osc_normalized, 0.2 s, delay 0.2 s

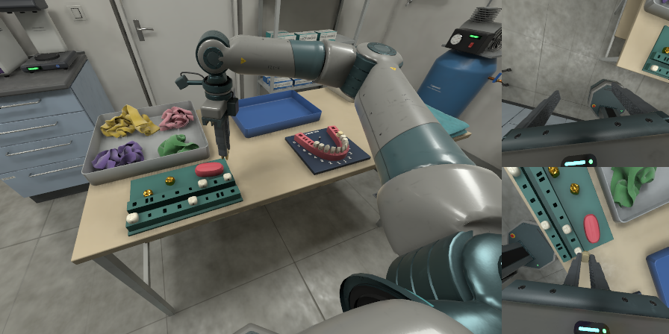R 583 -186 138, 1 1 -100, 77 -64 0, 19. L 440 422 264, 0 0 -100, 33 -94 0, 128. Base. Head -28 44. Camera 128 -37 518, 64 -33 -69, -46 -89 0

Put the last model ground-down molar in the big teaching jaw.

[-0.012, -0.291, -0.006, 0.005, 0.001, -0.159, 1.00, 0.000, 0.000, 0.000, 0.000, 0.000, 0.000, -1.00, 0.000, 0.000, 0.000, 0.000, 0.000]
